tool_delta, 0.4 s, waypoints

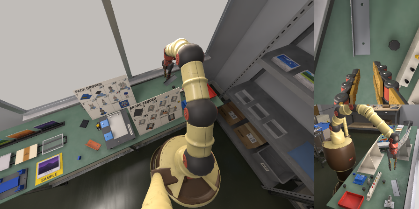R 91 808 734, 0 100 -1, 72 0 -69, 24. Base. Camera 956, 0 88 47, 100 0 0

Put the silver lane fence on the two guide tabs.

R584469526500500501500 B500500500
